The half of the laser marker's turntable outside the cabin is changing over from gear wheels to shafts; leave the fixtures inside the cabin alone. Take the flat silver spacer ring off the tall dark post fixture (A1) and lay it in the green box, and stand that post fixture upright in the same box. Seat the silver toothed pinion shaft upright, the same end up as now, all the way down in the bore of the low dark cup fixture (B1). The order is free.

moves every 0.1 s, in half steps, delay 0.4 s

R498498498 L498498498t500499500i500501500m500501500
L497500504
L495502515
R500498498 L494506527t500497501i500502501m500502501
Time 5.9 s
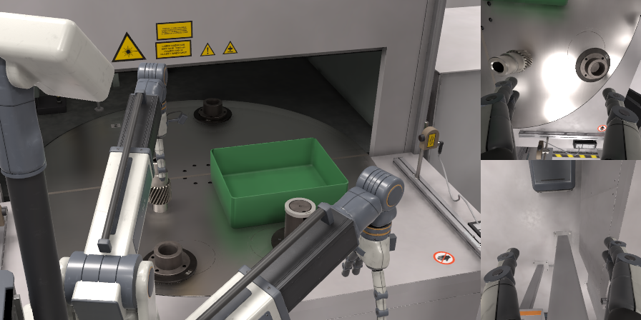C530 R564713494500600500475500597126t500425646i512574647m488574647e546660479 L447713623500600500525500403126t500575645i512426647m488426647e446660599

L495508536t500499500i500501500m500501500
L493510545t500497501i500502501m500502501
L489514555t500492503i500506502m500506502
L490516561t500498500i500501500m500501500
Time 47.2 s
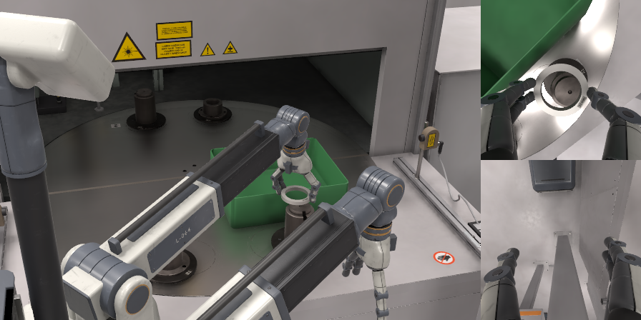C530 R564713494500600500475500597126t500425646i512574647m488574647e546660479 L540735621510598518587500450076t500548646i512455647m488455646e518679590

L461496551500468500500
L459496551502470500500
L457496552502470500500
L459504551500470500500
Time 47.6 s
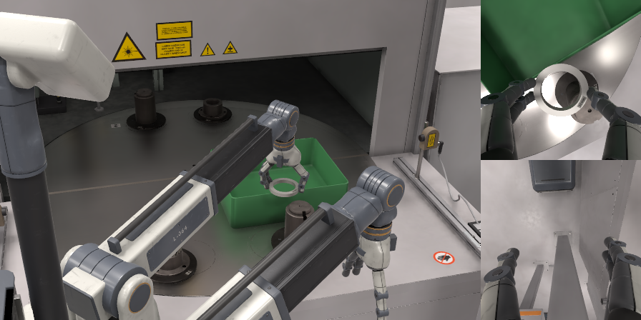C530 R564713494500600500475500597126t500425646i512574647m488574647e546660479 L533736631507598520595500467076t500548646i512455647m488455646e514679599

L461514549500470500500
L469532541502478500500
L478548528502486500500
L487558516
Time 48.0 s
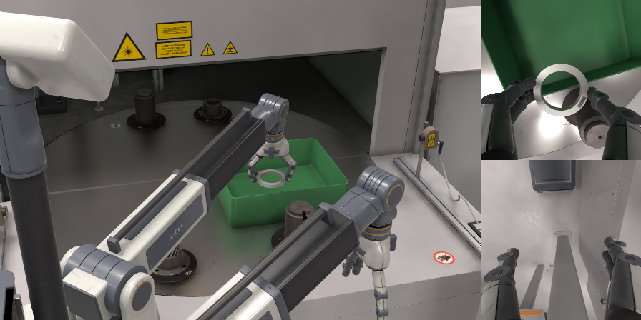C530 R564713494500600500475500597126t500425646i512574647m488574647e546660479 L523736644502598521600500493076t500548646i512455647m488455646e509680610

L493558507500498500500
L498554502
L500548500
L500540498
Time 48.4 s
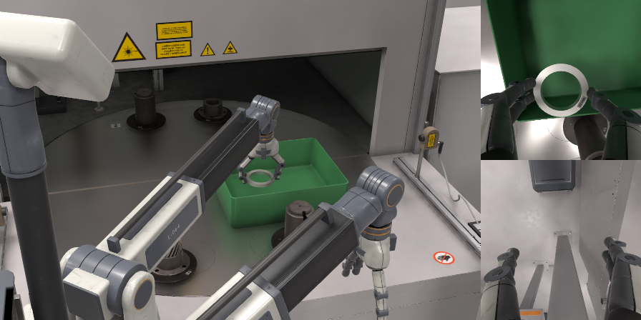C530 R564713494500600500475500597126t500425646i512574647m488574647e546660479 L517744653498598521599500510076t500548646i512455647m488455646e506686618

L498536498
L498530498
L498526500
L498518498
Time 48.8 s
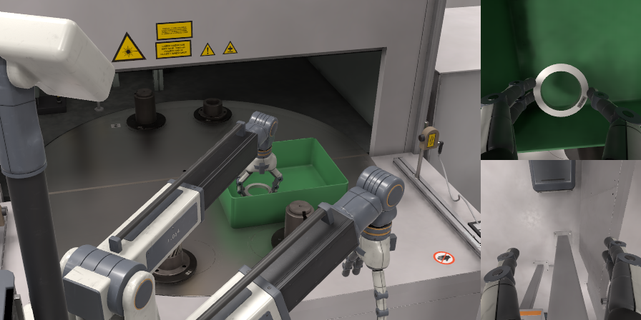C530 R564713494500600500475500597126t500425646i512574647m488574647e546660479 L516756655498598520599500511076t500548646i512455647m488455646e506697620

L498512498
L499506496
hold
hold
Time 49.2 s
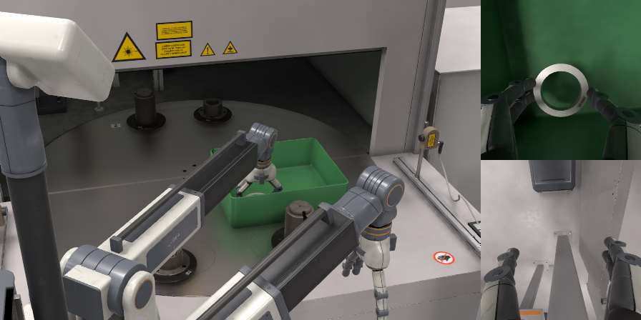C530 R564713494500600500475500597126t500425646i512574647m488574647e546660479 L516765655498598521599500511076t500548646i512455647m488455646e506704620

hold
hold
hold
L498492498
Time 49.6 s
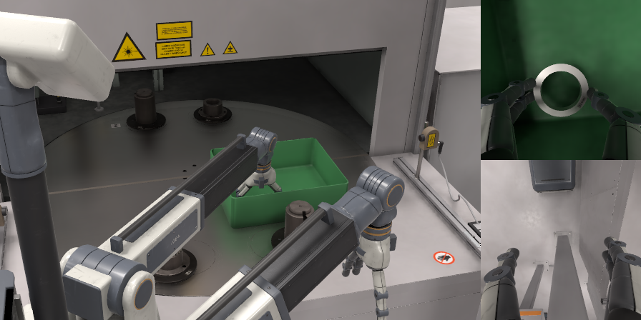C530 R564713494500600500475500597126t500425646i512574647m488574647e546660479 L516767655498598521599500511076t500548646i512455647m488455646e506706620

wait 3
L496498499
L496502501
L495506503
L497506504
L498506502
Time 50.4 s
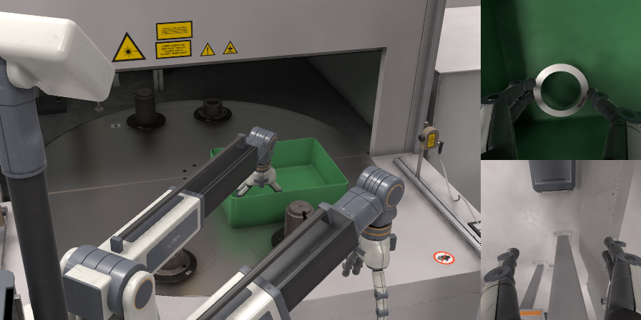C530 R564713494500600500475500597126t500425646i512574647m488574647e546660479 L516767655498598521599500511076t500548646i512455647m488455646e506706620

L498504498
L499502496
L499502496
hold
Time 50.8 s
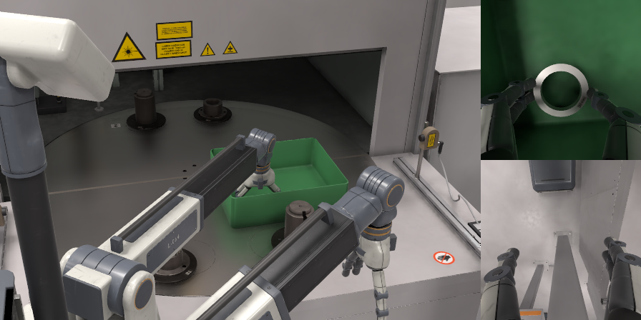C530 R564713494500600500475500597126t500425646i512574647m488574647e546660479 L515769656498598520599500511076t500548646i512455647m488455646e505708621

hold
Lt500492500i500507500m500507500
L500498498t500499500i500500501m500500501
Lt500502500i500498500m500498500
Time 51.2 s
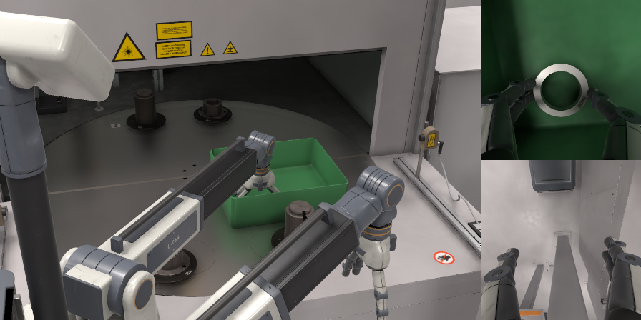C530 R564713494500600500475500597126t500425646i512574647m488574647e546660479 L515770656498598521599500511076t500548646i512455647m488455646e505709621

L498498498t500503500i500497500m500497500
Lt500503500i500496500m500496500
Lt500507500i500492500m500491500
Li500492500m500489500
Lt500504500m500489500
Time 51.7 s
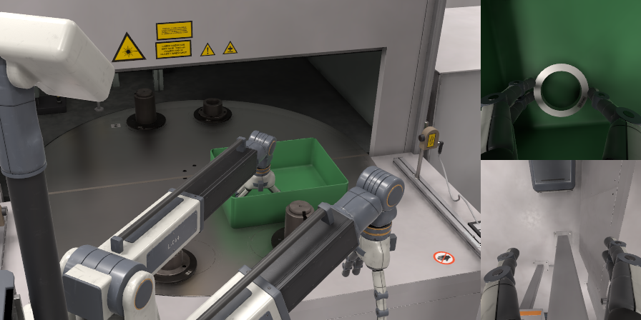C530 R564713494500600500475500597126t500425646i512574647m488574647e546660479 L515770656497598521599501511079t500550646i512454647m488454647e506709621

Lm500492500
hold
hold
Lm500500499
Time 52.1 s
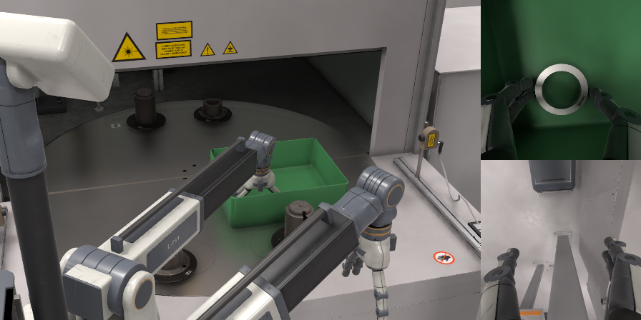C530 R564713494500600500475500597126t500425646i512574647m488574647e546660479 L515771656497598521599500511092t500556646i512447647m488447647e505709621

hold
Lm500502500
Lm500503501
Lm500504501
hold
L500492498m500504501
L500484498m500504500
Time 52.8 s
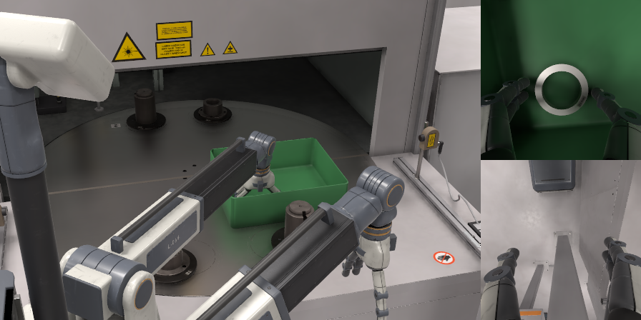C530 R564713494500600500475500597126t500425646i512574647m488574647e546660479 L515771656497598521599500511097t500557646i512444647m488441646e505709621

L498472498m500502500
L498460498
L498448498m500499500
L498440498
L498432498t500501500i500499500m500498500
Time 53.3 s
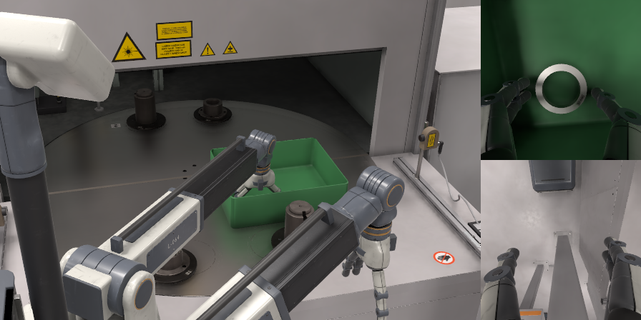C530 R564713494500600500475500597126t500425646i512574647m488574647e546660479 L515769656498598521599500511095t500557646i512444647m488445647e505708621

L499424494502502500500m500498500
L502416492504506501500t500503500i500497500m500496500
L506414491506506501500
L511418488508508500500t500505500i500495500m500495500
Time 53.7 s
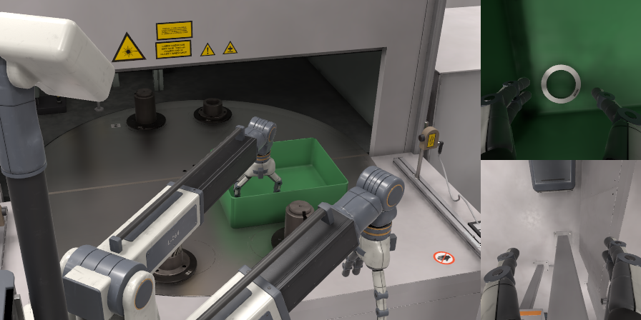C530 R564713494500600500475500597126t500425646i512574647m488574647e546660479 L515758656498598521599500511095t500557646i512444647m488445647e505700620

L519426477510514500500
L525444466516518501500t500505500i500495500m500495500
L529466457520522500500
L532482453521524498500t500504500i500495500m500496500
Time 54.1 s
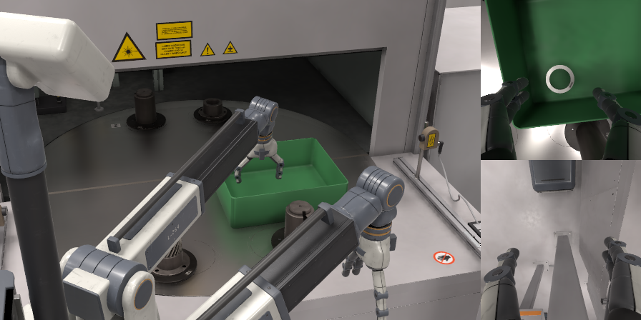C530 R564713494500600500475500597126t500425646i512574647m488574647e546660479 L516741655498597524600500507101t500559646i512442647m488442647e505686618

L534490452521524498500
L534492452523522497500t500504500i500496500m500496500
L535492450522522494500
L534492452522524494500t500504500i500496500m500496500
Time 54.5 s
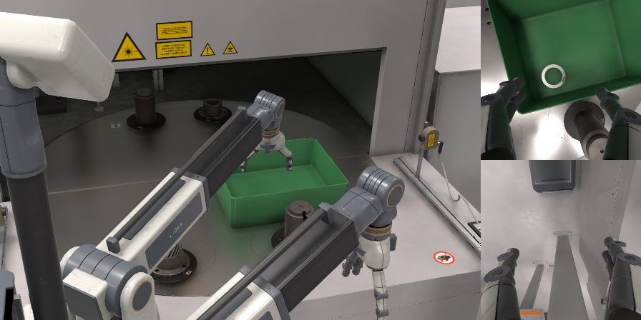C530 R564713494500600500475500597126t500425646i512574647m488574647e546660479 L522731648503593536600500493111t500565646i512437647m488437647e508678607

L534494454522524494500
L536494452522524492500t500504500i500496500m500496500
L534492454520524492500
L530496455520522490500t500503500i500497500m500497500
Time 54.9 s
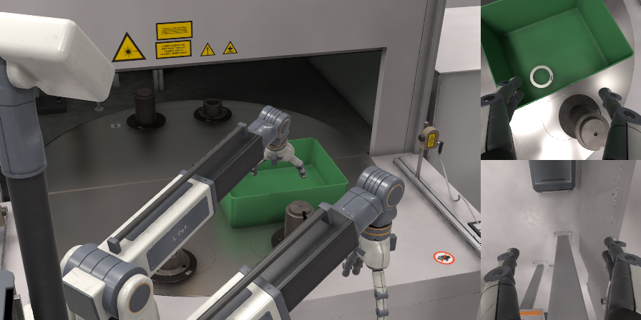C530 R564713494500600500475500597126t500425646i512574647m488574647e546660479 L530730638512586549597500476120t500569646i512432647m488432647e508680589

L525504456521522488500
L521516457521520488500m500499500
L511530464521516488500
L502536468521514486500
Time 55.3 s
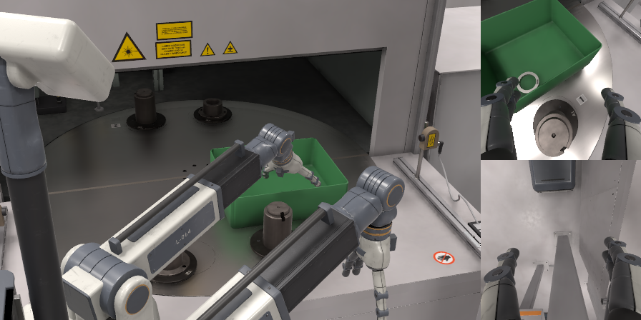C530 R564713494500600500475500597126t500425646i512574647m488574647e546660479 L537729630524578558592500461126t500573646i512428647m488428647e507684575

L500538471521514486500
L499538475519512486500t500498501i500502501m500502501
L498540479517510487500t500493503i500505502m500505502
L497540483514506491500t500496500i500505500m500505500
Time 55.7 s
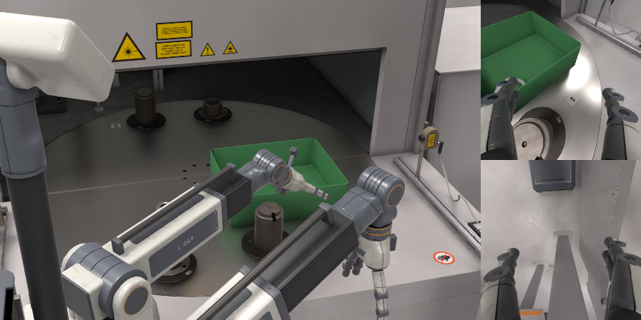C530 R564713494500600500475500597126t500425646i512574647m488574647e546660479 L542732622539566565585500448126t500575646i512426647m488426647e502694563

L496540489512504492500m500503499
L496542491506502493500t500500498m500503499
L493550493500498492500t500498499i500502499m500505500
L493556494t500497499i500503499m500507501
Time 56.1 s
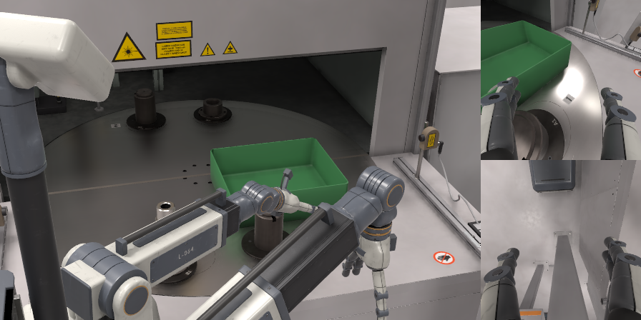C530 R564713494500600500475500597126t500425646i512574647m488574647e546660479 L543742616552550569580500440126t500571647i512429648m488429648e495708555

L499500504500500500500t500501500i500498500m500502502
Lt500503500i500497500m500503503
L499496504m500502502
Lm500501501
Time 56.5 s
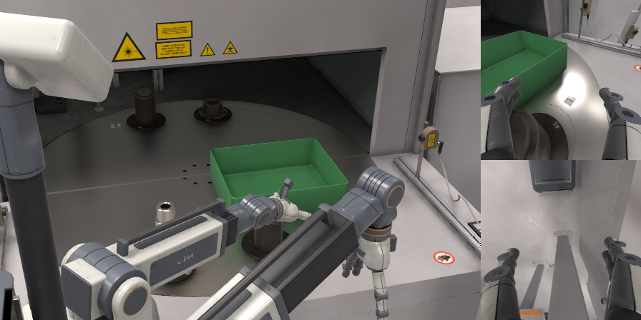C530 R564713493500600500475500597126t500425646i512574647m488574647e546660479 L544744615554543572577509437121t500569646i512433647m488428645e494714553

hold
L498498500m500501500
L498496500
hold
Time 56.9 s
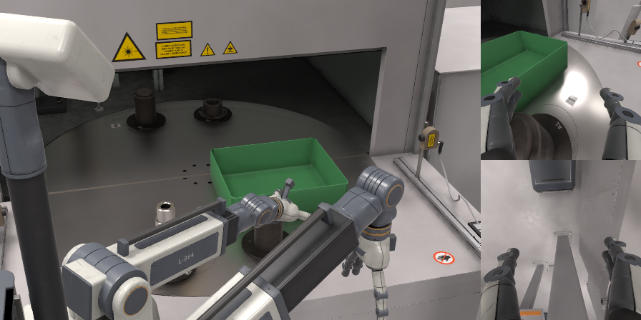C530 R564713494500600500475500597126t500425646i512574647m488574647e546660479 L544744616554544572576511436124t500571646i512431647m488430647e495713553

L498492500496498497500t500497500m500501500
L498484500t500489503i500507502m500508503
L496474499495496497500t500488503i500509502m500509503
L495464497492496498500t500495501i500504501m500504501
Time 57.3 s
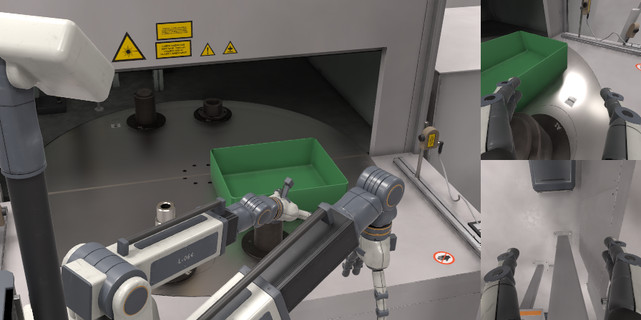C530 R564713494500600500475500597126t500425646i512574647m488574647e546660479 L544744616554544572577509437124t500571646i512431647m488430647e494713553

L491460496492492498500t500508499i500494499m500494499
L482462498492482500500t500514497i500489498m500489498
L472468496492474500500
L462478494492470498500
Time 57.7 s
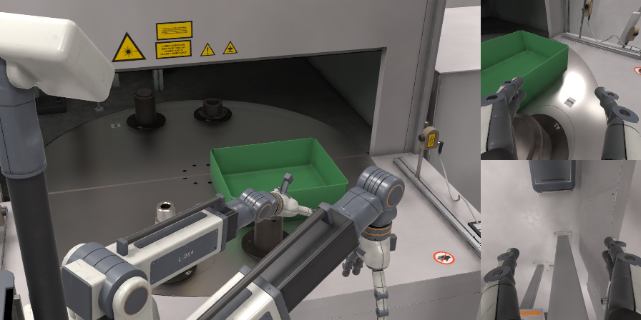C530 R564713494500600500475500597126t500425646i512574647m488574647e546660479 L543741616554545571578506438108t500562648i512437649m488437649e494711554

L458490494494468499500
L460494494496466499500
L465494493496466499500
L465494493496468499500
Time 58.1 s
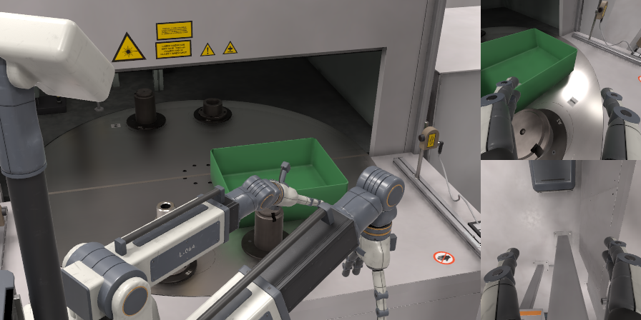C530 R564713494500600500475500597126t500425646i512574647m488574647e546660479 L539734616543550575586502449126t500574646i512427647m488427647e495703552

L467498493498472500500
L471504494500476500500
L477512493500478500500
L481518492500482500500
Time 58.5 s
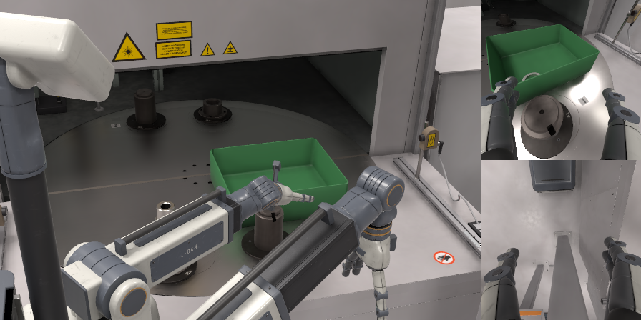C530 R564713494500600500475500597126t500425646i512574647m488574647e546660479 L530733615525553581596499472126t500575645i512426647m488426647e497701547

L485520493500488498500
L489518494502492498500
L493512494502494500500
L496504497
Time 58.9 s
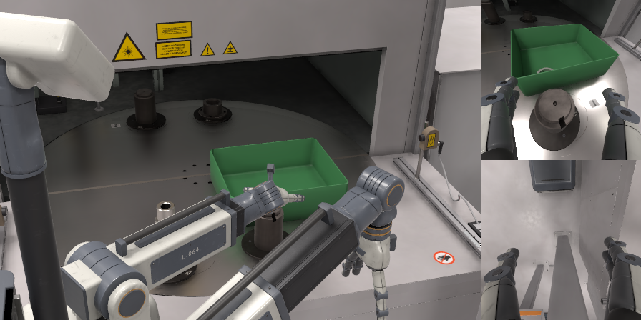C530 R564713494500600500475500597126t500425646i512574647m488574647e546660479 L524734614512553584599499487126t500575645i512426647m488426647e499702545

hold
hold
hold
hold
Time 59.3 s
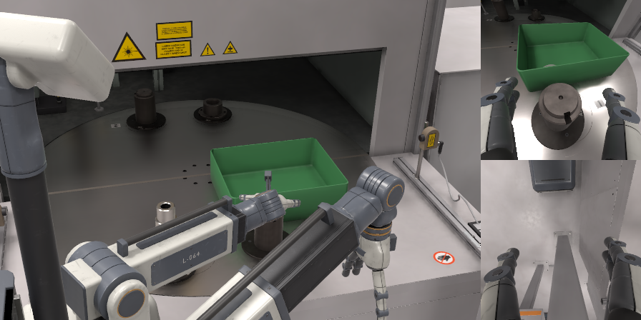C530 R564713494500600500475500597126t500425646i512574647m488574647e546660479 L522738613506552585600498494126t500575645i512426647m488426647e500705544

hold
L500498500
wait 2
L498498498
hold
L498500498t500499501i500501500m500501500
L498506498
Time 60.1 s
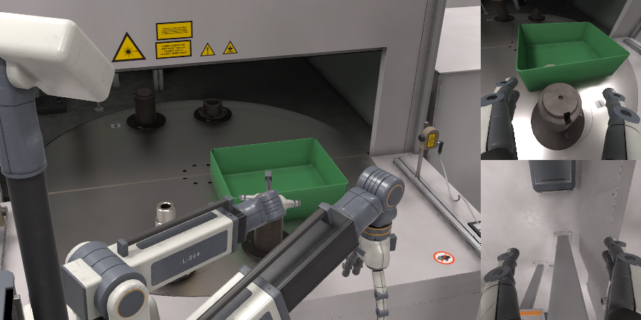C530 R564713494500600500475500597126t500425646i512574647m488574647e546660479 L522739613505552585600499495126t500575645i512426647m488426647e500705544

L498512498t500497501m500501500
L499518496t500489503i500507502m500507502
L499522496502500500500t500496500i500504500m500504500
L499526496t500498499i500504500
L500528498t500501498i500502499m500501499
L500524498502500500500t500499499i500503499m500502499
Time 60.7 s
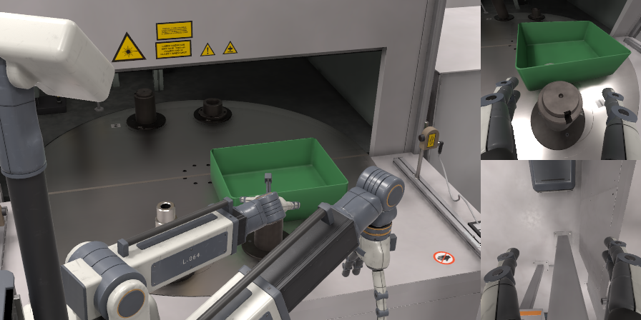C530 R564713494500600500475500597126t500425646i512574647m488574647e546660479 L522740613505552585600498495126t500574646i512428647m488427647e500707544

L498520498502500502500t500497499i500503499m500503499
L500516498t500496500i500504500m500503500
L500514498t500496500i500504500m500504500
L500512498t500497500m500504500
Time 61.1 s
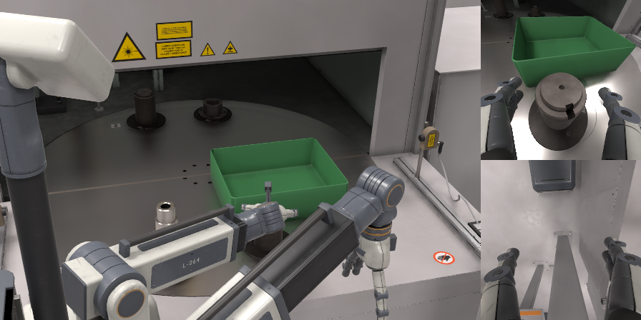C530 R564713494500600500475500597126t500425646i512574647m488574647e546660479 L522747612505551586600499494119t500569646i512433647m488432647e500712543

L498508498i500500499m500501500
L498504498t500494501i500506501m500505501
L498500498502500500500t500501500i500501500m500501500
Lt500497501i500505501m500504501
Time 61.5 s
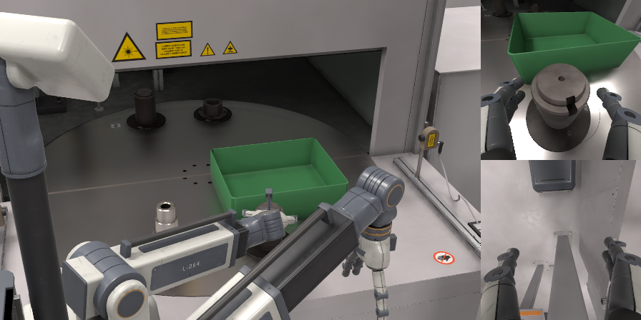C530 R564713494500600500475500597126t500425646i512574647m488574647e546660479 L522751612505551586600500495111t500565646i512437647m488436647e501716543

Lt500501499i500498499m500499499
Lt500497499i500504499m500503499
Lt500497499
Lt500496500i500505500m500504500
